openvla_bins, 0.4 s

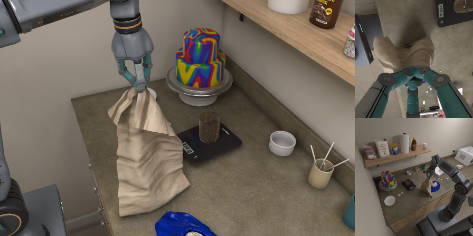R -93 -82 813, 8 75 66, 98 7 -19, 0, tips 0 -4 148, 3 6 149, -11 4 147. Camera 844, 1 -78 -62

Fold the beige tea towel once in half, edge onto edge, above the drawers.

110 129 180 117 116 130 72 128 128 128 128 128 128 128 128 128
